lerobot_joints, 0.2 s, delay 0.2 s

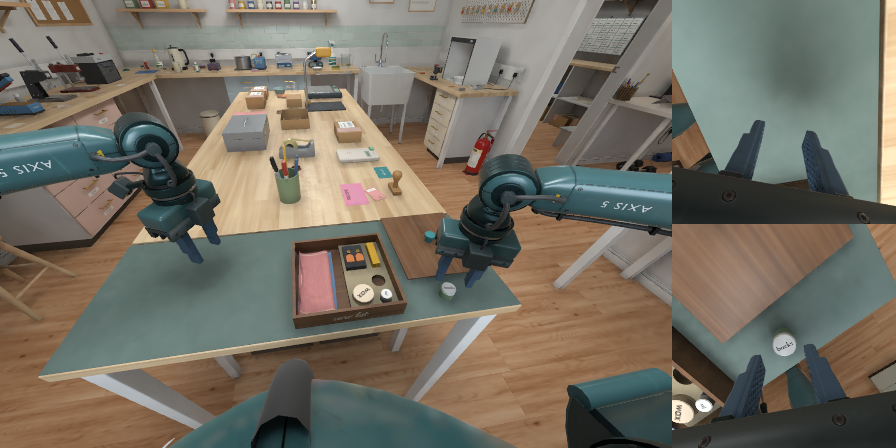R joints 106 72 -109 129 -88 85 -98, 346 -281 65, 0 -1 -100, -43 -90 1, 42. L joints 104 44 -101 103 -80 86 -58, 458 188 107, 0 0 -100, 90 -43 0, 40. Torso joints 380. Base. Camera 113 -13 437, 75 -12 -66, -16 -99 0
{"right_j1.pos": 106.2, "right_j2.pos": 71.6, "right_j3.pos": -108.7, "right_j4.pos": 128.7, "right_j5.pos": -88.4, "right_j6.pos": 84.6, "right_j7.pos": -98.0, "right_grip.pos": 38, "left_j1.pos": 104.1, "left_j2.pos": 44.1, "left_j3.pos": -101.2, "left_j4.pos": 102.7, "left_j5.pos": -80.2, "left_j6.pos": 86.5, "left_j7.pos": -58.2, "left_grip.pos": 36, "t1.pos": 380.5, "forward.pos": 0.0, "left.pos": 0.0, "turn_left.pos": 0.0}

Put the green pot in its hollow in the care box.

{"right_j1.pos": 106.2, "right_j2.pos": 71.6, "right_j3.pos": -108.7, "right_j4.pos": 128.7, "right_j5.pos": -88.4, "right_j6.pos": 84.6, "right_j7.pos": -98.1, "right_grip.pos": 38, "left_j1.pos": 104.5, "left_j2.pos": 49.5, "left_j3.pos": -100.8, "left_j4.pos": 103.7, "left_j5.pos": -80.5, "left_j6.pos": 88.4, "left_j7.pos": -67.1, "left_grip.pos": 36, "t1.pos": 380.5, "forward.pos": -0.1, "left.pos": 0.0, "turn_left.pos": 0.0}
